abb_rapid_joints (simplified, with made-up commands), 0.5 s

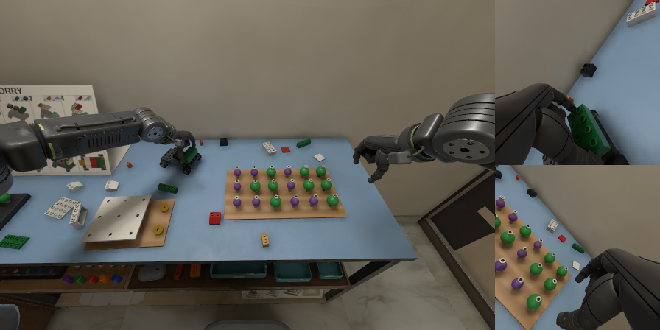R joints 119 82 -105 134 76 -70 45, 432 -271 198, 0 -1 -100, 98 17 -1, 30, tips 13 10 105, 12 69 105, 5 36 63, -8 34 55, -18 33 50. L joints 99 44 -115 85 80 -37 30, 633 210 67, 0 -1 -100, -94 34 0, 40, tips 13 -3 105, 13 -73 106, 5 -38 53, -9 -35 47, -18 -35 43. Torso joints 629. Base. Head 0 46. Camera 134 -1 520, 70 0 -72, 0 -100 0
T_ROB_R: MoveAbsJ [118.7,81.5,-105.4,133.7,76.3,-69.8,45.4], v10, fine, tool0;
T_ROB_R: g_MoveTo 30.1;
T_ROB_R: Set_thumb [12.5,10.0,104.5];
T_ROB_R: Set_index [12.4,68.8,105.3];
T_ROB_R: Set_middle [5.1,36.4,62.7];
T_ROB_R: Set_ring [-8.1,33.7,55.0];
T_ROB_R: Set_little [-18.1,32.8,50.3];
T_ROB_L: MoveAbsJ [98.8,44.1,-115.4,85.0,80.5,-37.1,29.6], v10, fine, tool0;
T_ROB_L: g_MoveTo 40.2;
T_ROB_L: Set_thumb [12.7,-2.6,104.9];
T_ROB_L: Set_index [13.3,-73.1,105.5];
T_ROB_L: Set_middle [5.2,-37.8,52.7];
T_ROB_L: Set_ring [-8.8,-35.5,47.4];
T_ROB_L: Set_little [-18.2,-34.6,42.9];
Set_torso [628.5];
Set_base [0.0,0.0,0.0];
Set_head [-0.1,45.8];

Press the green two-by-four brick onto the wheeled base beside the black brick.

T_ROB_R: g_MoveTo 30.2;
T_ROB_R: Set_thumb [12.2,9.8,104.5];
T_ROB_R: Set_index [12.4,68.9,105.3];
T_ROB_R: Set_middle [5.1,36.4,62.9];
T_ROB_R: Set_ring [-8.1,33.8,54.5];
T_ROB_R: Set_little [-18.0,32.8,50.4];
T_ROB_L: MoveAbsJ [97.1,43.6,-115.1,83.5,81.2,-35.9,29.2], v20, fine, tool0;
T_ROB_L: g_MoveTo 25.0;
T_ROB_L: Set_thumb [13.9,-22.1,104.5];
T_ROB_L: Set_index [14.6,-52.0,103.4];
T_ROB_L: Set_middle [5.2,-37.9,52.7];
T_ROB_L: Set_ring [-9.0,-35.6,47.2];
T_ROB_L: Set_little [-17.8,-34.6,42.8];
